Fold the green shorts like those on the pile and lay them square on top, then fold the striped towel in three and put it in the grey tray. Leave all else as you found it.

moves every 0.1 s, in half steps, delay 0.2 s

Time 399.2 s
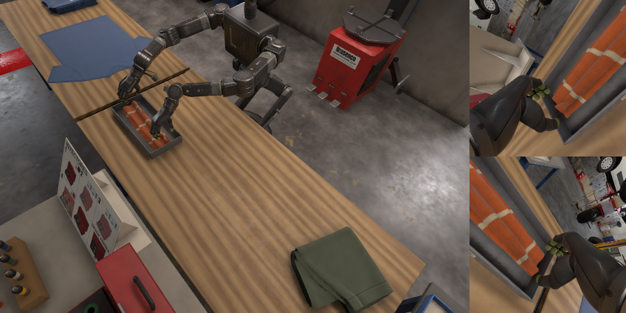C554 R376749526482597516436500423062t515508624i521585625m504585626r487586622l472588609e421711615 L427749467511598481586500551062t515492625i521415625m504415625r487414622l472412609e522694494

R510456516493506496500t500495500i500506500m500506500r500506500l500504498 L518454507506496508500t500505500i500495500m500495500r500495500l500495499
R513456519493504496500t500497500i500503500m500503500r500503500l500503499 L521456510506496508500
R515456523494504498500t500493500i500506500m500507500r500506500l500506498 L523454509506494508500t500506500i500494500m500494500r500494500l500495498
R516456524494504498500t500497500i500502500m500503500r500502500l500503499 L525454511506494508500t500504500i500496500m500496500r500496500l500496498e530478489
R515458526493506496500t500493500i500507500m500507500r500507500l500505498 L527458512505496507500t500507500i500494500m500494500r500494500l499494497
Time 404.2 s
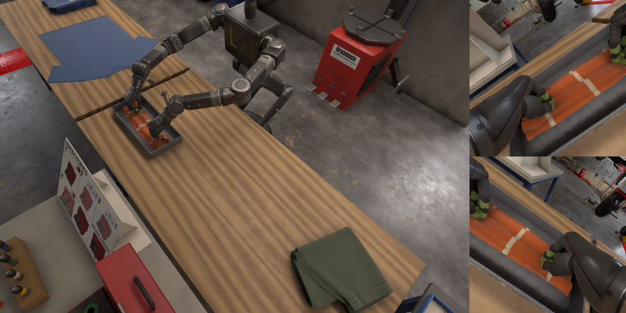C554 R383765514511598487434497425000t515539626i522549625m504547625r487547622l472549610e425722612 L414764477487598515584504553000t515458625i521449626m504453626r487453621l472451609e519709497

R502478501t501513495i499495498m500497498 L502480501
R500462503t502517493i499491497m501496498e492478504 L502462501
R502452504 L503448503i497511496
R505448507m501496498 L503444505
R509446508502498501500 L508446506498500499500
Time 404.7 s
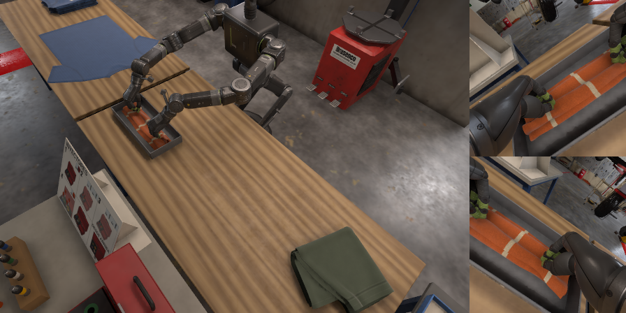C554 R383759514511599487434497425000t515543624i522550626m504547625r487547622l472549610e424719613 L414758476487598515584504553000t515456625i523450626m504453626r487453621l472451609e519706496

R508444509 L509446508497500497500e504466495
R508446512503500503500 L515448507497500497500
R509448518t500501500i499500500m500503500r500504500l501504500 L519450508497500497500t501500500i499500500m500497500r500496500l500496500
R509450521503500503500 L525452511497500497500
R509454523t500501500i499500500 L528454510497500497500
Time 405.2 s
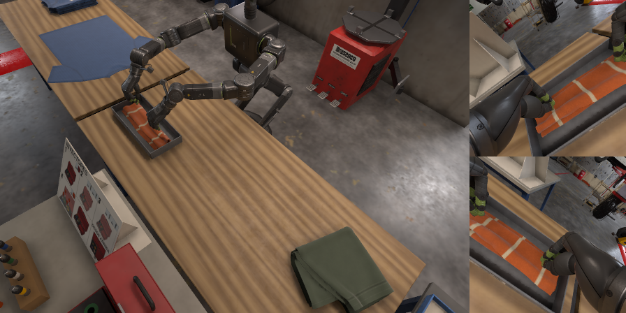C554 R385746516509599489434498425000t515542625i522550626m504547625r487548622l472549610e421714615 L417745478488599512584503553000t514457625i522450626m504452626r487452621l472450609e522698494

R512458523503500503500t501507498i499497499m500500499 L528456510m500499499
R512468520i499496498 L523466509500500497500t501496499i500503499m500500499
R505482512t501508497 L513480506t501495498m500501499
Rt501509497i499495498 Lt501493497i500505498
Rt501512495i499493497m500498499 Lt501492497m500502499
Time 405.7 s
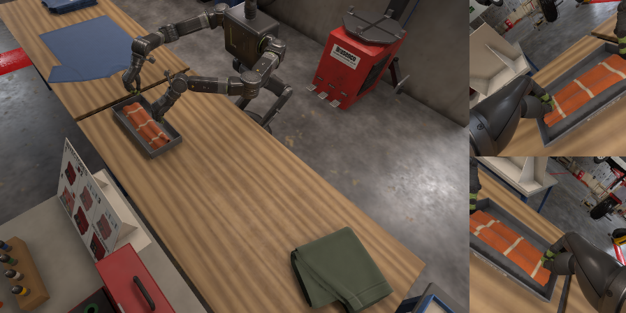C554 R387737521508599490434498425000t515543625i521552626m504550625r487551622l473553610e419711619 L423736480490599511584503554000t514458625i521448626m504450625r487449621l472447609e527693491

Rt502513495i499491497m500497499 Lt502490496i499506497
Lt502488496i499507497m500503499
Lt502487496i499508497
R504496501t502509497i499493497m500498499 Lt502486495i499509497
Lt502490497i499507498
